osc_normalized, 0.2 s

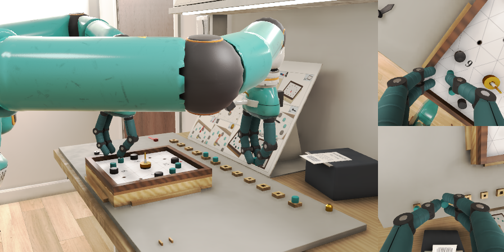R 600 -208 97, 2 7 -100, 10 99 7, 2, tips 0 -8 145, 12 10 146, -12 12 146. L 394 69 71, -9 10 -99, 57 -81 -14, 16, tips 0 16 144, 12 -17 147, -12 -17 146. Base. Camera 121 -825 337, 45 86 -22, 88 -47 -1

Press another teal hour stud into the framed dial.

[-0.279, 0.188, 0.026, 0.002, -0.001, -0.180, 1.00, 0.000, 0.011, -0.006, 0.000, 0.000, 0.000, 0.000, -0.014, 0.000, 0.000, 0.000, 0.000, 0.000, 0.000, 0.000, 0.70, 0.000, 0.010, -0.001, 0.000, 0.000, 0.000, 0.000, 0.000, 0.000, 0.000, 0.000, 0.000]
